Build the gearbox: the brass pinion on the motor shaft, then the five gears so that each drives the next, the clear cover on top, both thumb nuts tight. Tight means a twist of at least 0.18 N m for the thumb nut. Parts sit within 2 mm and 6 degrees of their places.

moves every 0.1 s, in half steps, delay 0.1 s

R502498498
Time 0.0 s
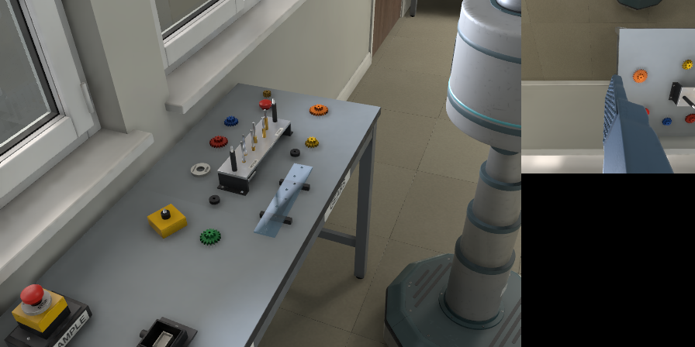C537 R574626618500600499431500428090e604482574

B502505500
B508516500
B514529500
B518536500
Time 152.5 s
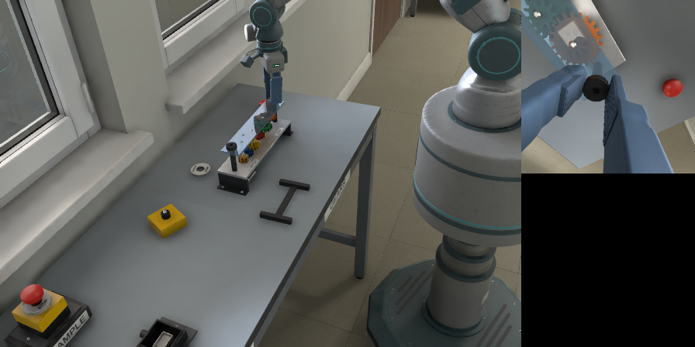C537 R498684577499600504475495597025e560551547

R506498502500528500500
hold
hold
R502498500502498500510
R502498500502498500508
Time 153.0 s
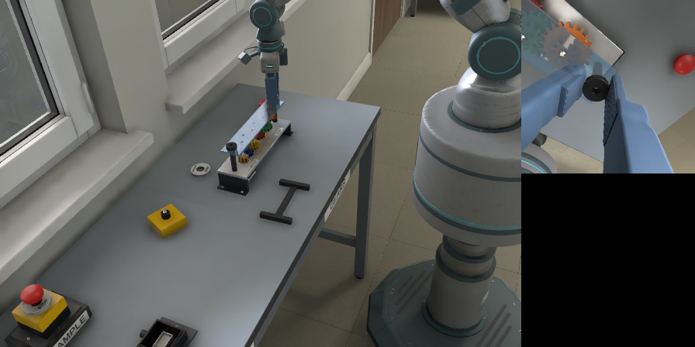C537 R499684578500600504507496600025e560551547

hold
hold
R504496500
R504494502504498500500
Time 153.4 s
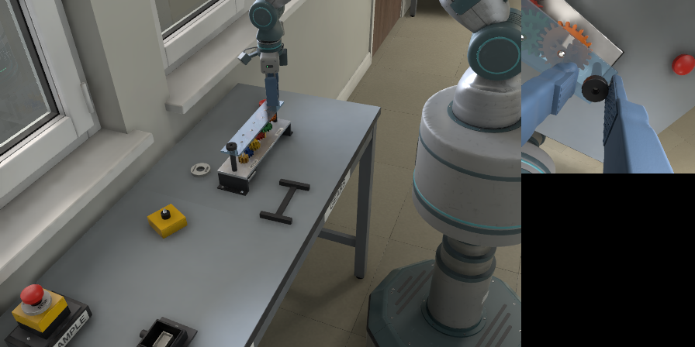C537 R498684578501600505506495600033e560551547

R502490504506488500500
R494492502506448500500
R488496500502406500500
R488498496500384500500
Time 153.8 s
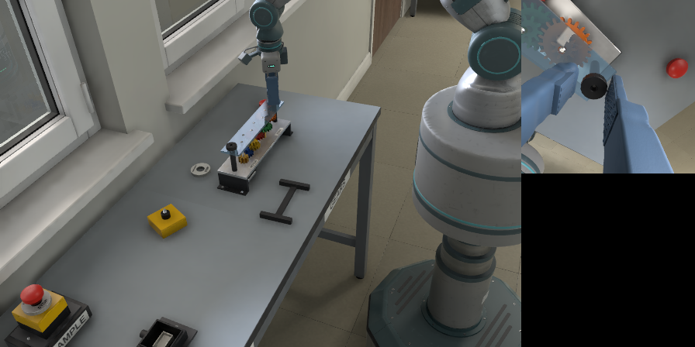C537 R498683578500600508499492600033e560551546

R488498492500380502500
R492496488500380502500
R494496484500380502500
R498498484500380500500
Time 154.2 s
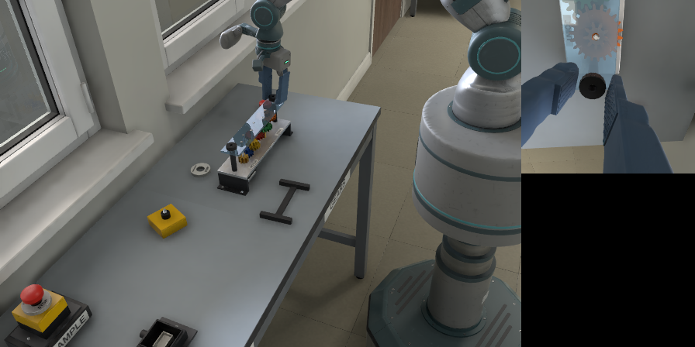C537 R495683577494600505419492558033e561550546

R500498482498378500500
R504498484498378500500
R508498484498380500500
R512498486500380500500
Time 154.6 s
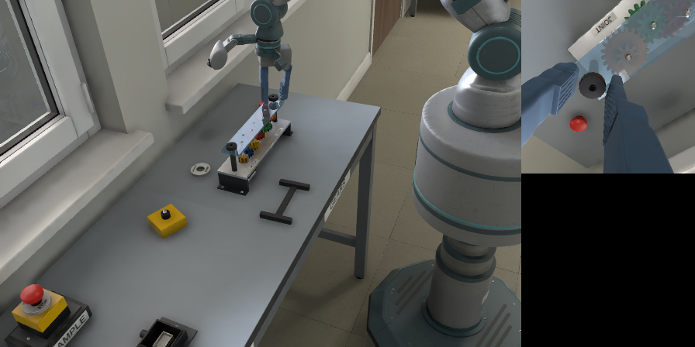C537 R494683573492600498404492475033e561550547

R516496488500380500500
R518496490498380500500
R518496494498380498500
R518498498500380498500
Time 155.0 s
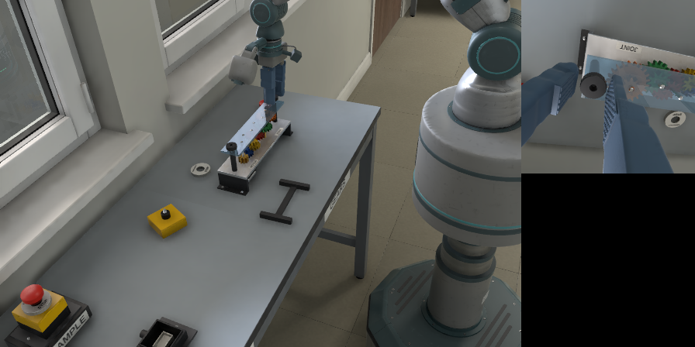C537 R497683570496600492457492410033e561551547

R520498501500380500500
R520498505500380500500
R518498510500380498500
R516498512500380498500
